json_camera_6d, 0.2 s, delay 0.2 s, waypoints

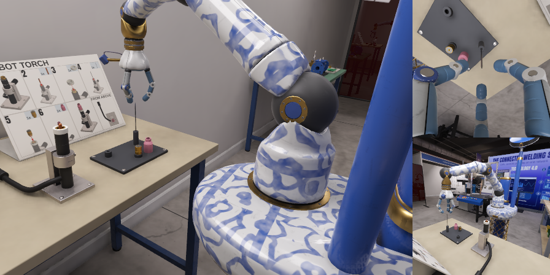R -230 -132 977, -7 92 39, 31 -35 88, 44, tips 0 -30 146, 25 15 146, -26 15 147. Camera 450, 7 -92 -38
{"arm": {"position": [-0.230, -0.132, 0.977], "rotation": [-0.948, -0.185, 0.260, 0.310, -0.350, 0.884], "gripper": 0.044, "thumb": [0.000, -0.030, 0.146], "index": [0.025, 0.015, 0.146], "middle": [-0.026, 0.015, 0.147]}}

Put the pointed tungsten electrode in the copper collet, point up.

{"arm": {"position": [-0.231, -0.125, 0.981], "rotation": [-0.948, -0.186, 0.259, 0.310, -0.350, 0.884], "gripper": 0.034, "thumb": [0.000, -0.025, 0.146], "index": [0.021, 0.013, 0.146], "middle": [-0.021, 0.012, 0.147]}}
